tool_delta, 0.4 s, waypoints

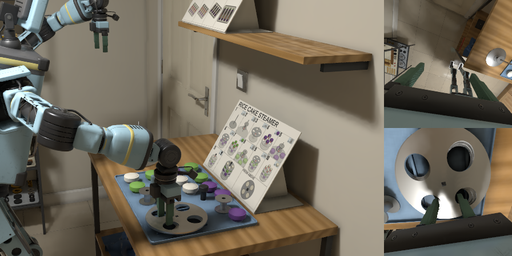R -65 693 1219, -1 100 0, 50 0 -87, 45. L -409 321 2088, 0 100 0, 48 0 -88, 110. Base. Camera 725, 1 32 95, 100 -2 0

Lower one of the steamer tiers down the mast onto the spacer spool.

R500500496500500500485 L500500500 B500500500
